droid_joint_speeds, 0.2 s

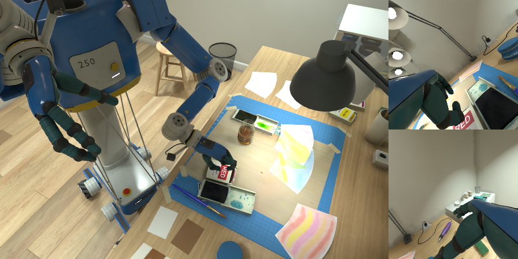R joints 75 76 -32 131 -118 91 -54, 541 -157 493, 53 54 -66, 73 -68 3, 96, tips 15 -12 123, 21 106 124, 4 106 125. L joints 31 37 -58 114 -20 -98 88, 559 158 69, 41 21 -89, -79 -41 -47, 11, tips 18 -28 106, 18 -65 107, 6 -44 74. Torso joints 580. Camera 861 -236 795, -51 44 -73, 66 76 0

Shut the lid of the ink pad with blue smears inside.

[0.01, 0.00, 0.00, -0.01, 0.00, 0.00, -0.01, 0.00, 0.000, 0.000, 0.000, 0.000, 0.000, 0.000, 0.000, 0.000, 0.000, 0.34, -0.18, 0.43, -0.61, 0.82, 0.19, -0.29, 0.88, 0.000, 0.000, 0.000, 0.000, 0.000, 0.000, 0.000, 0.000, 0.000, -0.003]
